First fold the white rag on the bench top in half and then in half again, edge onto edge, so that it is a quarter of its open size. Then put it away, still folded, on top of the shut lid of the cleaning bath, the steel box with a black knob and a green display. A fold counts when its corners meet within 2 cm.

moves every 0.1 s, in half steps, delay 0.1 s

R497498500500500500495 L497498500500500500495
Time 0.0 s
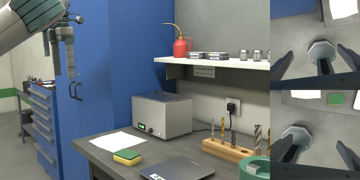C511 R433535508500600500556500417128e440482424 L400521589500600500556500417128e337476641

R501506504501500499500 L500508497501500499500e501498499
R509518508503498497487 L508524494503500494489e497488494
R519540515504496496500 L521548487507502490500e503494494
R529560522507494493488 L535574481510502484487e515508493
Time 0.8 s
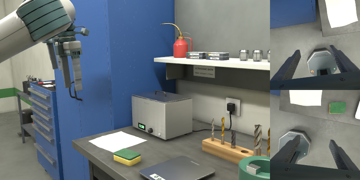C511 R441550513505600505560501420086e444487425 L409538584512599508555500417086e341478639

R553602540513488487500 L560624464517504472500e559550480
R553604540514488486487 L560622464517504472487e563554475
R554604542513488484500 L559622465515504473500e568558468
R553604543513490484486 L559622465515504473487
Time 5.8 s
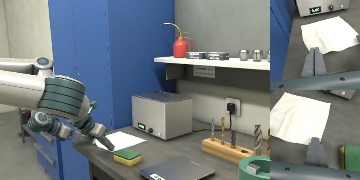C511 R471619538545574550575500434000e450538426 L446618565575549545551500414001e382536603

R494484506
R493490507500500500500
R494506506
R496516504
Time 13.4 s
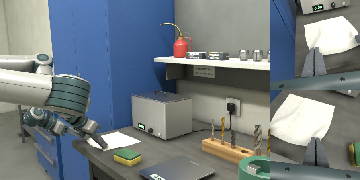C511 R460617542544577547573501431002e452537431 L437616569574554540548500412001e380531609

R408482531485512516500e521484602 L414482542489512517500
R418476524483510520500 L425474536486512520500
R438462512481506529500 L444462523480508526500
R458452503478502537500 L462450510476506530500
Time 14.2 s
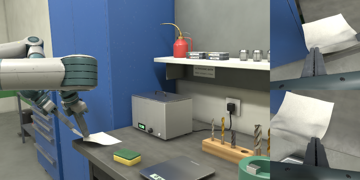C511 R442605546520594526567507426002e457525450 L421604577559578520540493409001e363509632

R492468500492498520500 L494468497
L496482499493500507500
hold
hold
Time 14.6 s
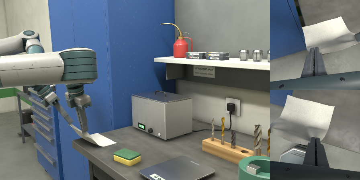C511 R441600546509597522567511426002e457520451 L420599576552584514540490409001e358501635

L497498500
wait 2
R514496508497500506500 L513498510496500507500
R531494519493500513500 L530496521493498516500
R556494532488502521500 L554494536486496526500e491470497
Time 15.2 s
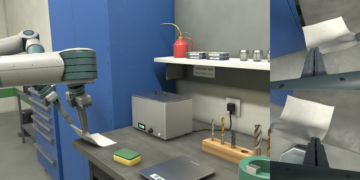C511 R442600547507597521567511426002e457520451 L421599577551585513541490409001e357501636

R571496542483502528500 L568496544482496533500e499478493
R577508547481502534500 L576504549479494538500
R576524549481502537500 L576518549478494540500
R566544547481502537500 L567538546476494538500
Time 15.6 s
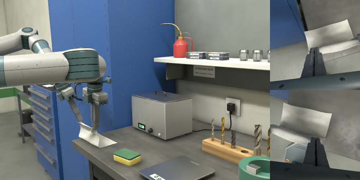C511 R453600553491599512564515425002e458521459 L432600584534594506545490412001e357497635

R557558542482500533500 L558556540478494537500
R544564532486500526500 L546564533481496531500
R534562525489500520500 L536564526485496524500
R526554520492500514500 L524558521489498520500
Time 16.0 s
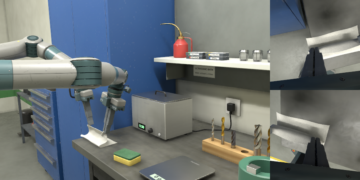C511 R463609560472596503560520423002e457528475 L442608590514599496550489414001e363508632

R519546515493500510514 L519548515492498514515
R510530510496500507500 L511534511
R504518504
hold
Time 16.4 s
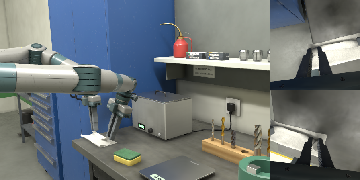C511 R466617562466594500559521422016e455535485 L446616593506599491552489415016e367518629

R499496499499500499504 L497496500500500500503
R499476496 L493480499497500497500
R501456490500502497503 L490464499493500496500
R507448473499512496500e508462466 L484458502487498490500
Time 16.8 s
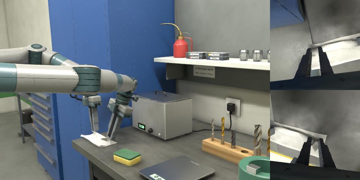C511 R467616562466594499559521422023e455535486 L445615593506599490552488415019e367519629

R514450452497524492505e513462440 L477464506480498486505
R522462426494536489500e515462419 L469476512473498482500e429512573
R529472408493542485504 L465484516467498479500
R533478398493546485500 L462488519464498476500
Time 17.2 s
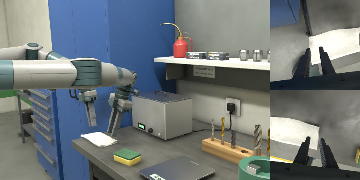C511 R469609554471596502549516414032e457529477 L442610594514597480551475418024e359517637

R534480394493548485505 L459492522463498478505
R533480392493548485500 L461494520463498475500
R534478391491548483504 L466498517463498475504
R534478391491546483500 L472502512463498475500
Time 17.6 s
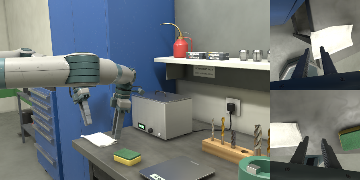C511 R475606537480598504526509404041e458524458 L436609597526588461548453426033e344524651

R534480391490548485504 L479506507464498476505
R534480391491548486500e485480415 L487512502464496476500
R534480391491548486504e482480418 L494516497464496476504
R534480396493544485500e479480421 L499520496466498478500
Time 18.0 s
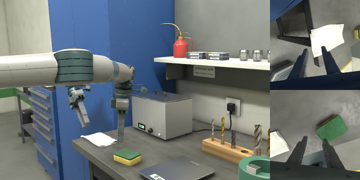C511 R481603520490599503500503400049e456521442 L433610598537575445541434438042e330536658

R530482403493540485500 L503520494467498479500
R523484422493532487500 L503518494473498482500
R516488440494524492500 L503512494479498485500
R508492466496516496500 L500506497
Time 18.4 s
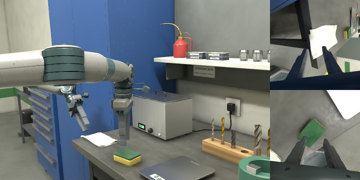C511 R486600505499600501479501402049e452518429 L434614597545560434534420450042e323551658

L499502499493498496503
R500498494
R499498499
hold
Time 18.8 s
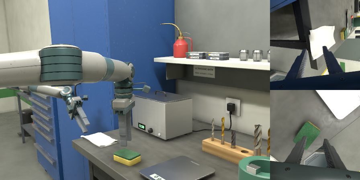C511 R487600502500600500474500404049e451517426 L434615597547556432532417454045e321556658

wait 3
L508510489
L521520476501502499500
L531530466e545520474
L531530466e545520474
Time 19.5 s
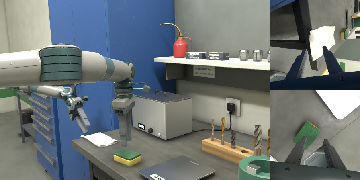C511 R487600502500600500474499404049e451517426 L436616595547556432532417454045e322557657

L521522473e534514480
L510512484500500500500e521510487
hold
L497500500500500500460
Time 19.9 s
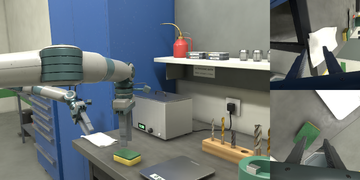C511 R487600502500600500474499404049e451517426 L440620591547556432531417454045e327560654

L497498500500500500460
L497498500500500500466
hold
L497498500
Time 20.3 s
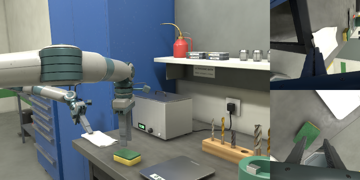C511 R487600502500600500474500404049e451518426 L440620591547556432531417454002e328560654

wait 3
L499486499506500503500
L501472496513500510500
L504452490521500515500
L508440483529500519500
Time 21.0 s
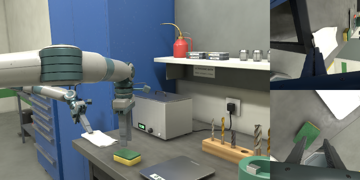C511 R487600502500600500474499404049e451518426 L440619590546558433533419452002e329557654

L514436474534500522500
L521436467537500525500
L525442460538500526500e605364446
L529450459538500526500
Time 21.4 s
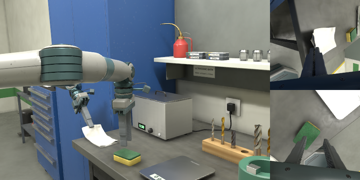C511 R487600502500600500474499404049e451518426 L442610587538573444541432439002e339538653

L529460456538500526500
R497496500 L528468457536500524500
L524476462531500519500
L517480472524500515500
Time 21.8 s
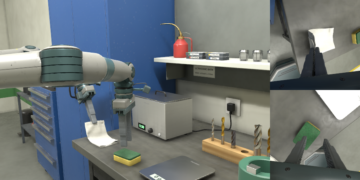C511 R487600502500600500474499404049e451518426 L448603580526588460550452427002e355519641

L510488482516500510500
L503492491
L500496497504500501500
hold
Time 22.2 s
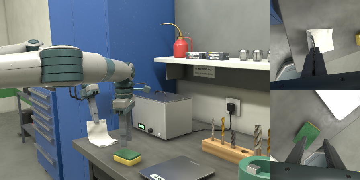C511 R487600502500600500474500404049e451518426 L450601576520593470553464423002e363513633

hold
hold
hold
L504502487506500503500
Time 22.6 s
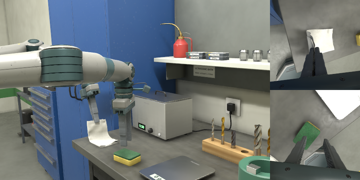C511 R487600502500600500474500404049e451518426 L450601576520594471553465423002e364513632

L512506473510500507500
L525512452517500511500
L533520440521500515500
L537528436527500518500
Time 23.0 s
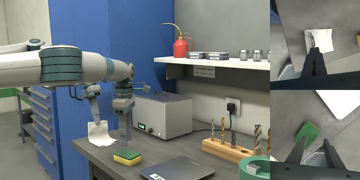C511 R487600502500600500474499404049e451518426 L452602572517595475554470421002e368512626

L536536437531498519500
L532540447531498519500
L526544456531500519500
L521544464530500518500
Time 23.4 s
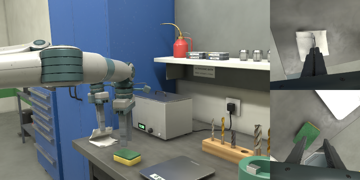C511 R487600502500600500474500404049e451518426 L459607562506599490556488418002e381515605

L517544469528500517500
Re503500506 L515540473526500514500e532578370
L511536477521500512517e520600385
L504526487e512584422
